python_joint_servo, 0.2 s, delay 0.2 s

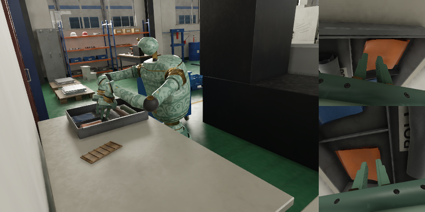R joints 96 26 -81 101 -144 103 131, 567 -59 84, 30 11 -95, -95 0 -30, 19. L joints 85 26 -67 100 98 -105 2, 572 57 85, 28 -25 -93, 95 -10 31, 19. Torso joints 213. Base. Camera 921 1341 570, -49 -81 -32, -84 53 -7
right.servo_j([1.670, 0.448, -1.417, 1.759, -2.506, 1.797, 2.286])
right.gripper.move(0.019)
left.servo_j([1.475, 0.462, -1.167, 1.754, 1.719, -1.831, 0.040])
left.gripper.move(0.019)
torso.move(0.213)
base.move(0.000, 0.000, 0.000)

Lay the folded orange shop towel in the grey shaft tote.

right.servo_j([1.736, 0.445, -1.396, 1.754, -2.463, 1.850, 2.254])
left.servo_j([1.552, 0.465, -1.161, 1.751, 1.812, -1.879, 0.071])
